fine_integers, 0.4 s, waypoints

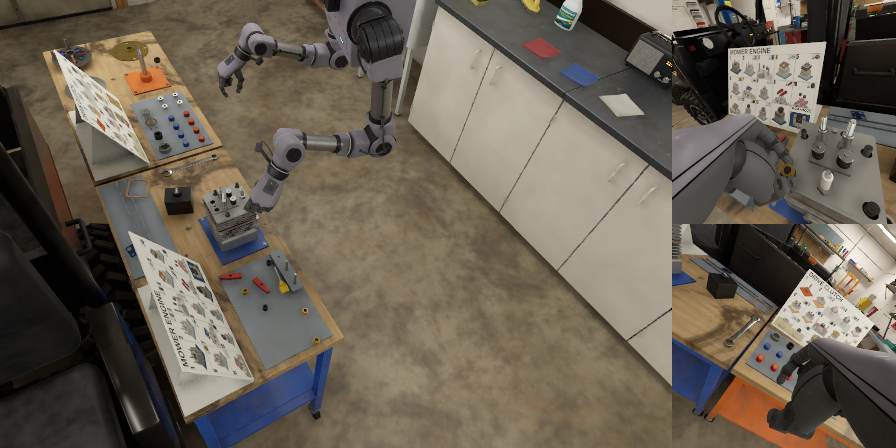R 380 -269 158, -1 0 -100, 98 18 -1, 19, tips 15 22 124, 23 71 125, 5 43 74, -11 40 66, -27 37 60. L 415 306 167, 30 -30 -91, -54 -84 10, 3, tips 14 -34 124, 22 -60 125, 5 -44 71, -11 -40 63, -27 -38 57. Base. Camera 526 1228 1256, -25 -57 -78, -95 29 9
38028,-26918,15840,-20143,-24039,48,1950,1514,2241,12434,2259,7055,12540,500,4327,7420,-1131,4011,6604,-2700,3745,5997,41459,30553,16710,27678,-7785,5605,299,1449,-3397,12397,2163,-6038,12537,500,-4353,7115,-1138,-4027,6327,-2710,-3762,5671,0,0,0

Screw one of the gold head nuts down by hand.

37982,-26881,15814,-20142,-24036,47,1954,1476,2246,12373,2206,7066,12536,500,4324,7357,-1130,4008,6539,-2706,3769,6030,41497,30755,16692,25787,-11701,4975,0,1600,-4355,12120,2066,-4933,12166,500,-4360,6627,-1142,-4033,5869,-2712,-3812,5375,-2,-15,-2
